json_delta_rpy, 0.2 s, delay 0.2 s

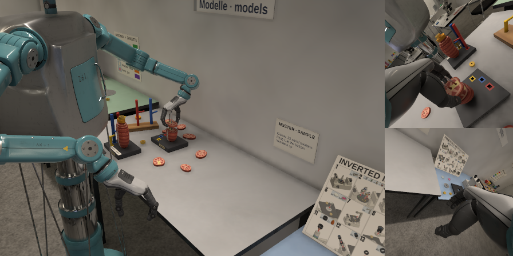R 367 -370 180, 1 0 -100, 100 0 1, 65, tips 15 7 125, 21 87 126, 4 87 125. L 338 380 126, -5 2 -100, 77 64 -3, 47, tips 15 -13 124, 21 -75 126, 3 -74 125. Base. Camera 590 -1065 750, -9 91 -41, 99 10 0

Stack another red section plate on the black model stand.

{"left": {"position": {"x": 0.3, "y": 0.2, "z": -0.2}, "grip": 0.48, "thumb": {"thumb_x": -2.0, "thumb_y": 14.5, "thumb_z": 1.2}, "index": {"index_x": 0.2, "index_y": -8.3, "index_z": 1.2}, "middle": {"middle_x": -0.7, "middle_y": -5.3, "middle_z": 0.9}}}
